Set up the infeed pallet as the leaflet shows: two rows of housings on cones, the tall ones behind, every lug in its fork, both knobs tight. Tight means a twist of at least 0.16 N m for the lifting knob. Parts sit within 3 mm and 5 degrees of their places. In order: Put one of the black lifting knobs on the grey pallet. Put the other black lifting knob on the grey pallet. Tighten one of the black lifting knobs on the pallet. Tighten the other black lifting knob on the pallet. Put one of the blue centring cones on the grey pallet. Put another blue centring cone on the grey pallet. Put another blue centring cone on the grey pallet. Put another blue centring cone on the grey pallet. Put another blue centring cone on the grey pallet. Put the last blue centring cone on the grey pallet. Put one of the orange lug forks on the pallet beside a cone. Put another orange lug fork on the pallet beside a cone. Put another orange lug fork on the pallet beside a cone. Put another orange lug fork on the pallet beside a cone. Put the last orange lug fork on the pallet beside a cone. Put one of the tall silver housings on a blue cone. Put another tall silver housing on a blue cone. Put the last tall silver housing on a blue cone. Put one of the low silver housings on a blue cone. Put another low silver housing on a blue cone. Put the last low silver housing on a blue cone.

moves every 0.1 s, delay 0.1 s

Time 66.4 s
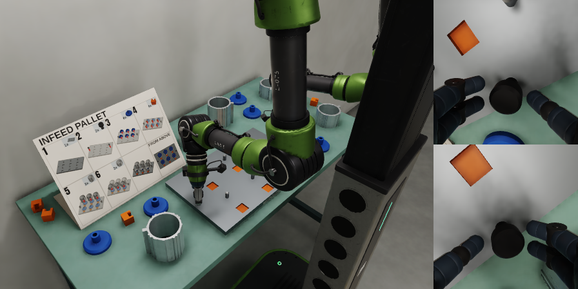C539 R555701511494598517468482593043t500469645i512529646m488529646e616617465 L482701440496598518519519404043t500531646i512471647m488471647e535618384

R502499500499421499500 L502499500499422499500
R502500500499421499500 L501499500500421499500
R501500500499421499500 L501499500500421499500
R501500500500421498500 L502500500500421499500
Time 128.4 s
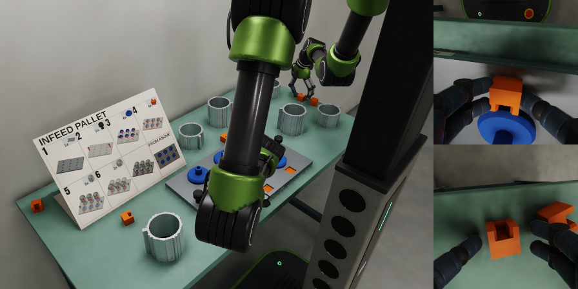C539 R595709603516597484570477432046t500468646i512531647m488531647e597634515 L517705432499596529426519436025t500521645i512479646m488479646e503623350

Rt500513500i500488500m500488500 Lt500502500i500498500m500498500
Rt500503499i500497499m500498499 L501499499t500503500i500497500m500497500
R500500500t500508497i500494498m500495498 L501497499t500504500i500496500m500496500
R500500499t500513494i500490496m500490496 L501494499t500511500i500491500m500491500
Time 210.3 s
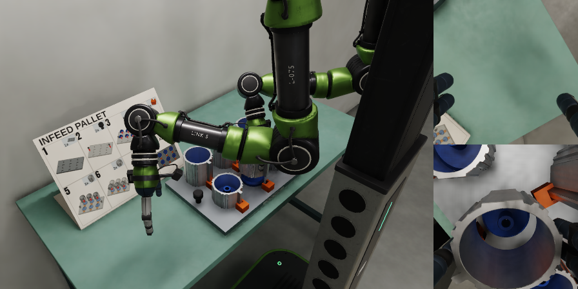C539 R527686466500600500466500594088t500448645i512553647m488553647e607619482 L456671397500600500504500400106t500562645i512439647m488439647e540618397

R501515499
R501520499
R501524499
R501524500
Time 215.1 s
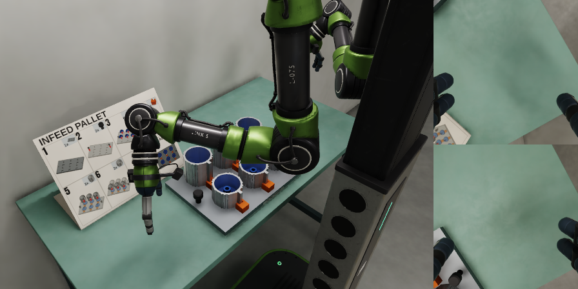C539 R582654558494597522596499530106t500438645i512561647m488561646e595619467 L456670397500600500504500400106t500562645i512439647m488439647e540618397

R535515418494514496500
R523521417490511496500
R510528424486509498500
R503533436484508500500
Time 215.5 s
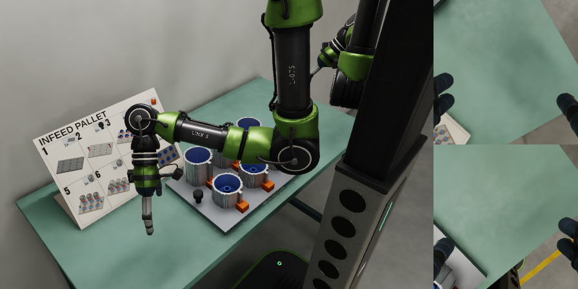C539 R596658534501598518599497514106t500438645i512561647m488561646e582612446 L456670397500600500504500400106t500562645i512439647m488439647e540618397

R499532456486507502500
R499527474489506502500
R500518488
hold
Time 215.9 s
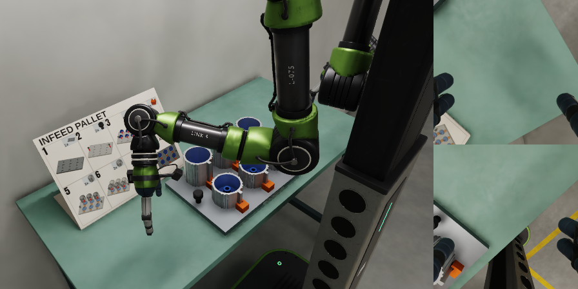C539 R596668517501600503600499506106t500438645i512561647m488561646e575607440 L456670397500600500504500400106t500562645i512439647m488439647e540618397

R501504498
hold
hold
hold
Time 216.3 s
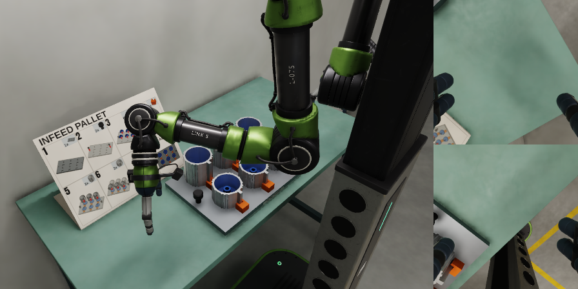C539 R596671516500600500600500504106t500438645i512561647m488561646e574607440 L456670397500600500504500400106t500562645i512439647m488439647e540618397

hold
hold
hold
hold
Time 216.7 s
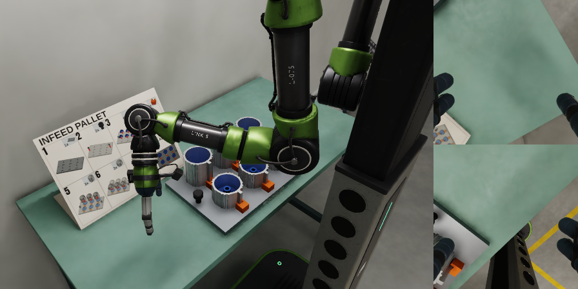C539 R596671516500600500600500504106t500438645i512561647m488561646e574607440 L456670397500600500504500400106t500562645i512439647m488439647e540618397

hold
hold
hold
hold
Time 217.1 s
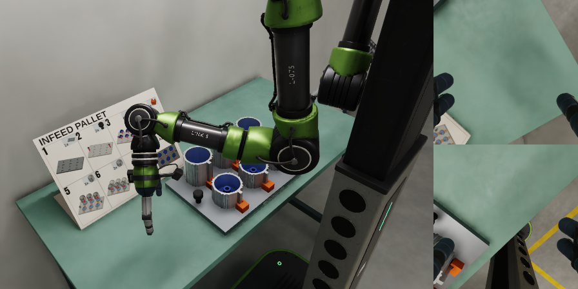C539 R596671516500600500600500504106t500438645i512561647m488561646e574607440 L456670397500600500504500400106t500562645i512439647m488439647e540618397

done
